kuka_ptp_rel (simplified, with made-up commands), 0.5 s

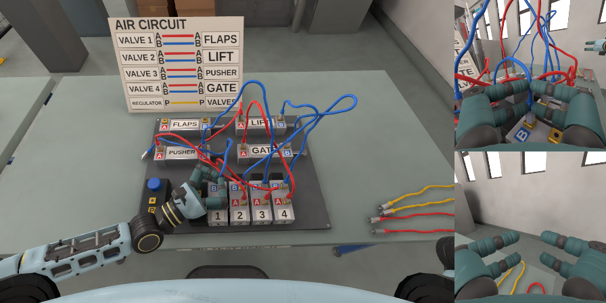R joints -43 5 40 129 126 35 -9, 275 -619 999, 48 -87 0, -87 -48 0, 26, tips 18 -21 109, 19 21 109, -19 21 109, -19 -21 109. L joints 6 52 -66 119 54 25 61, 354 5 929, 58 -81 8, -81 -59 -4, 0, tips 19 7 108, 19 -9 109, -19 -9 107, -19 9 106. Torso joints 723. Base. Head 0 57. Camera 117 1 1411, 54 0 -84, 0 -100 0

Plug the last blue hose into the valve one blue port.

R: PTP_REL {A1 -0.12, A2 -0.16, A3 0.06, A4 0.11, A5 -0.10, A6 -0.11, A7 0.13}
R: GRIP(26.2)
L: PTP_REL {A1 -10.21, A2 -2.92, A3 11.36, A4 1.31, A5 -14.87, A6 -4.97, A7 10.97}
L: GRIP(20.4)
L: SET_thumb({thumb_x 0.0, thumb_y 24.6, thumb_z 10.3})
L: SET_index({index_x 0.0, index_y -28.6, index_z 16.6})
L: SET_middle({middle_x 0.0, middle_y -24.5, middle_z 14.3})
L: SET_ring({ring_x 0.0, ring_y 23.8, ring_z 14.5})
